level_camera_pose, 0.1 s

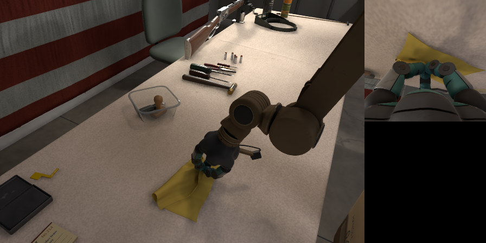R 80 524 508, -36 93 10, -45 -7 -89, 1, tips 0 -11 113, 9 5 114, -10 6 115. Camera 1297, 2 60 80, 100 -3 0
R520631377464593510455493411001t500500500i500500500m500500500

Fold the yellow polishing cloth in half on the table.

R523631378463593504470493405000t500508493i485491482m517491481
